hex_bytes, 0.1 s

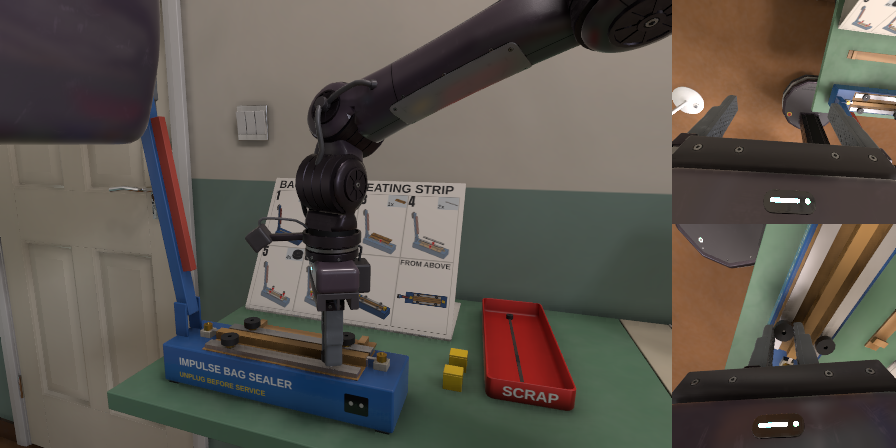R -6 252 494, -1 100 0, -14 0 99, 23. L -388 -60 804, 0 100 0, 94 0 -34, 110. Base. Camera 341, 0 18 98, 100 0 0

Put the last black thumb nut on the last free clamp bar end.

7FF7FA8007FD7FE9F6D46800800800800800800000800800800
